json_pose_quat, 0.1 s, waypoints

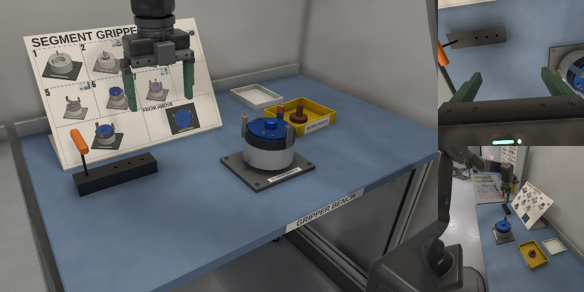R 551 322 188, 0 -1 -100, -5 -100 1, 104. Base. Camera -38 579 459, 72 -48 -51, -55 -84 1
{"arm": {"position": [0.551, 0.322, 0.188], "rotation": [0.004, 1.000, -0.023, -0.001], "gripper": 0.104}, "base": [0.000, 0.000, 0.000]}

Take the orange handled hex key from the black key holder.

{"arm": {"position": [0.577, 0.389, 0.182], "rotation": [0.000, 0.951, 0.309, -0.001]}}
